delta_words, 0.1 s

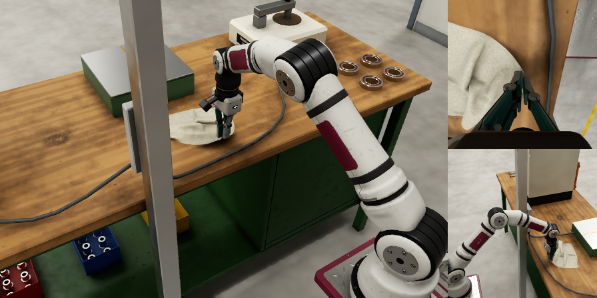R 26 827 1024, -1 100 2, 54 2 -84, 2. Camera 1775, 2 66 75, 100 -3 0

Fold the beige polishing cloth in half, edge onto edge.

R left 1 up 8 away 5 tipaway 0 open 2
